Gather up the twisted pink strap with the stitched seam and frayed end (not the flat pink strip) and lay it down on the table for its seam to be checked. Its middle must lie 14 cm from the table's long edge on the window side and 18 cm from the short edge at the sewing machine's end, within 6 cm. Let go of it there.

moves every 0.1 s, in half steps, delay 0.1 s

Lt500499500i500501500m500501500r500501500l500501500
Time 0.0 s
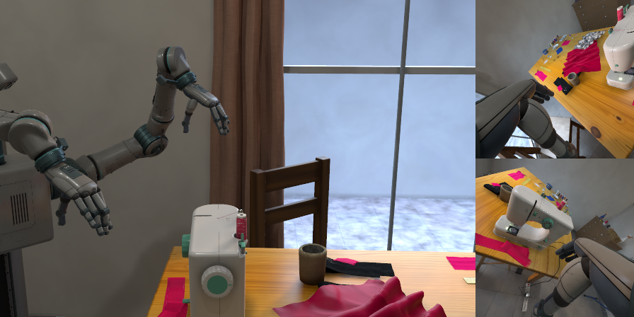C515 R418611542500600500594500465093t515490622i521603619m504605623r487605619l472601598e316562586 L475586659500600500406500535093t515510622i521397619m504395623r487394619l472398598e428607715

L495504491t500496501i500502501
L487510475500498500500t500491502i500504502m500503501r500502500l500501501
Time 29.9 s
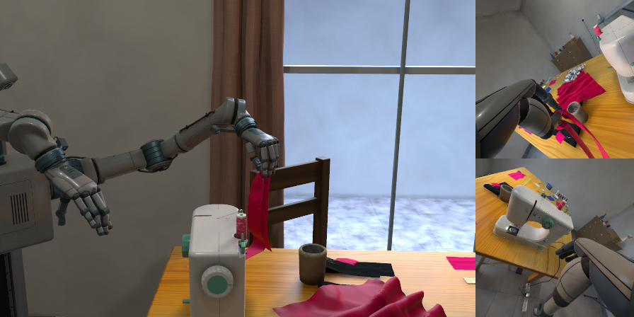C515 R418611542500600500594500465093t515490622i521603619m504605623r487605619l472601598e316562586 L517613642520594473441533574000t517456617i523445621m504452622r488452620l472450606e432619713

L480530479504500503500
L481530480504498503500
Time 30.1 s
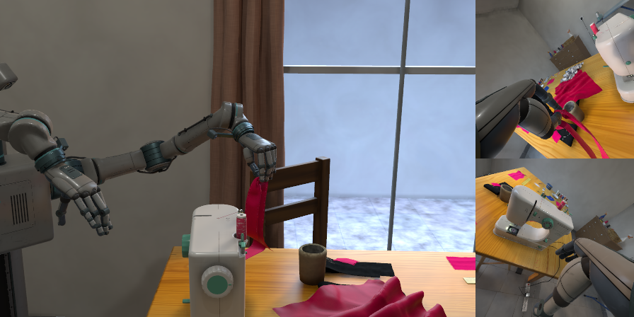C515 R418611542500600500594500465093t515490622i521603619m504605623r487605619l472601598e316562586 L515617639519595475441532574000t517456617i523445621m504452622r488452620l472450606e432620714

L478530480502498504500
L476530479504500504500
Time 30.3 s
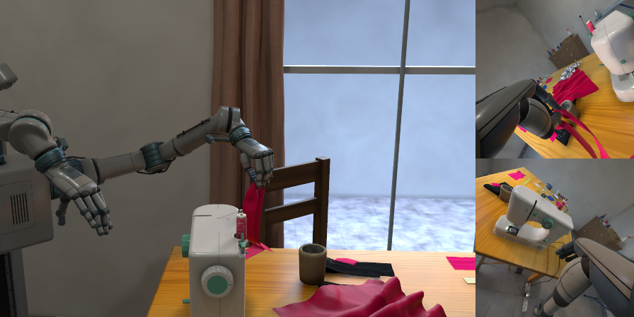C515 R418611542500600500594500465093t515490622i521603619m504605623r487605619l472601598e316562586 L514619638519595476441530574000t517456617i523445621m504452622r488452620l472450606e431621715

L474532480
L474532480504500503500
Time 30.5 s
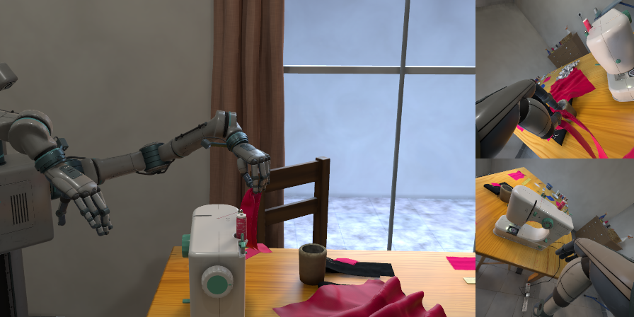C515 R418611542500600500594500465093t515490622i521603619m504605623r487605619l472601598e316562586 L510623635517596478440528574000t517456617i523445621m504452622r488452620l472450606e431622716

L474532480504500504500
L474534480504500504500
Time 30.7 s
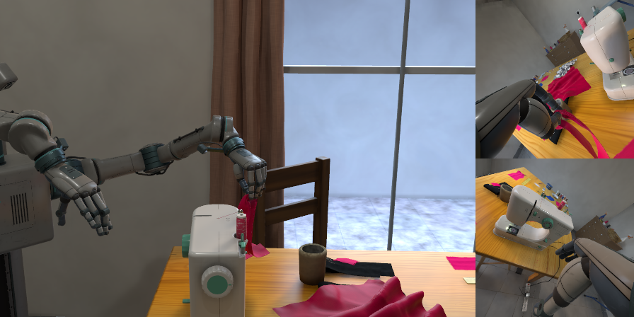C515 R418611542500600500594500465093t515490622i521603619m504605623r487605619l472601598e316562586 L508626633517596479439527575000t517456617i523445621m504452622r488452620l472450606e430623717

L474538480504500503500
L474536480504500503500
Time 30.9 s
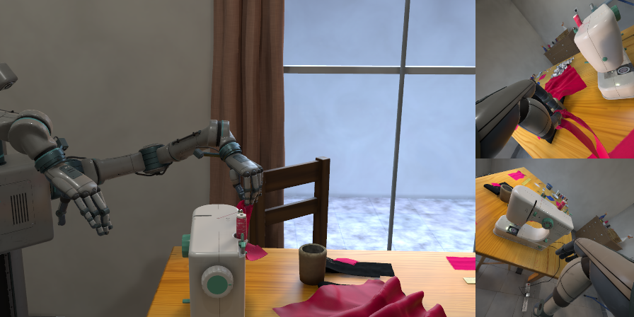C515 R418611542500600500594500465093t515490622i521603619m504605623r487605619l472601598e316562586 L505631630515597481439524575000t517456618i523445621m504452622r488452620l472450606e430623718

L473534478504500504500
L474532480504498504500
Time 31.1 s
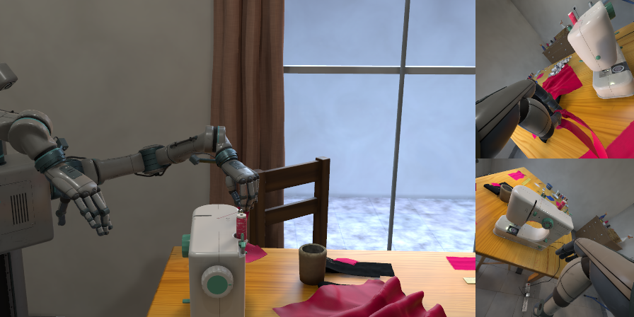C515 R418611542500600500594500465093t515490622i521603619m504605623r487605619l472601598e316562586 L502635628514597482438523575000t517456618i523445621m504452622r488452620l472450606e430624718

L474532480
L474534480504500503500
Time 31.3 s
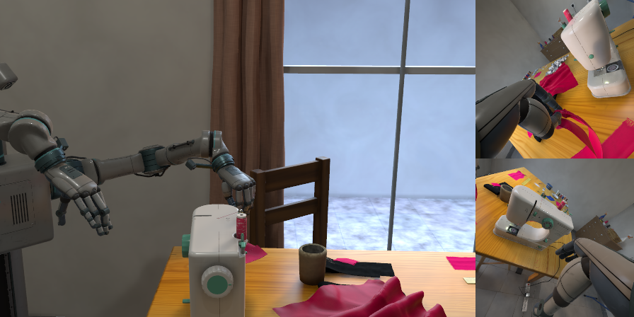C515 R418611542500600500594500465093t515490622i521603619m504605623r487605619l472601598e316562586 L499638626513598484438521575000t517456618i523445621m504452622r488452620l472450606e429624718

L472534480504500504500
L475532481504500504500
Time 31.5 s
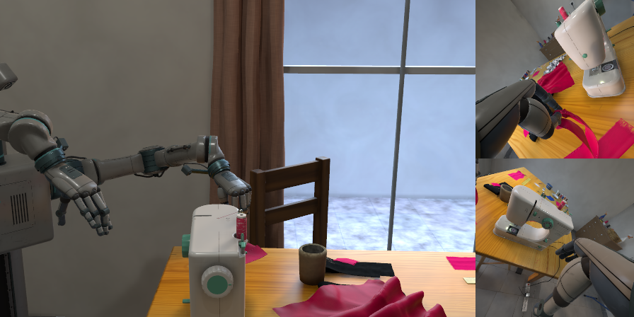C515 R418611542500600500594500465093t515490622i521603619m504605623r487605619l472601598e316562586 L496642624512598485437519575000t517456618i523445621m504452622r488452620l472450606e429625719

L477532480504500503500
L477532480504500503500
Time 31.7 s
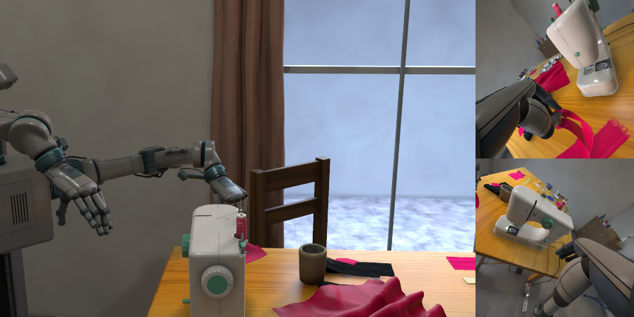C515 R418611542500600500594500465093t515490622i521603619m504605623r487605619l472601598e316562586 L493646622510599487437517576000t517456618i523445621m504452622r488452620l472450606e429625719

L477532480504500503500
L477532480504498503500
